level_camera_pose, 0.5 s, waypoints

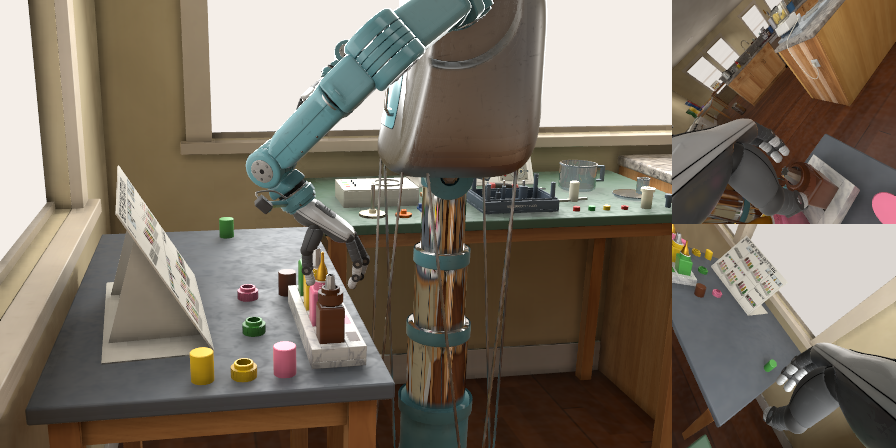R -55 310 2114, 0 100 0, -87 0 -49, 35, tips 16 22 124, 21 72 126, 4 72 125. L -3 441 1252, -1 100 0, -100 -1 7, 56, tips 14 -11 124, 22 -82 125, 4 -82 126. Base. Camera 588, 0 26 96, 100 -1 0
R486578778500600500413500451035t500500500i500500500m500500500 L499610563499600500400499507056t500500500i500500500m500500500 B500500500

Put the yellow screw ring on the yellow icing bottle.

R486578778500600500413499451035t500499500 L497602562499600500404499472056t501500500i500499500m500500499
